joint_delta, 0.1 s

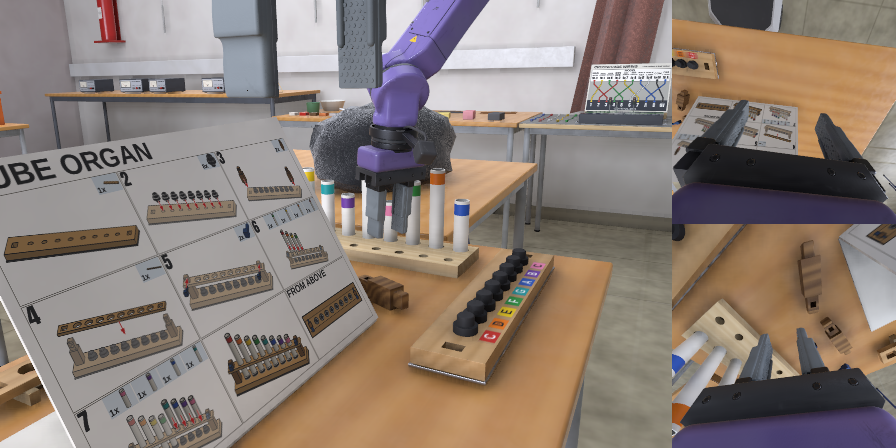R joints 110 15 33 94 97 45 -107, 508 -135 92, 8 -2 -100, 38 93 1, 36. L joints 153 105 45 144 -26 -145 103, 301 329 327, 0 0 -100, 0 100 0, 94. Torso joints 815. Base. Camera 102 604 330, 54 -80 -27, -83 -56 -2

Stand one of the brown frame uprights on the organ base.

R483467504451489481412500 L500499502499503499501500 T499 B500500500
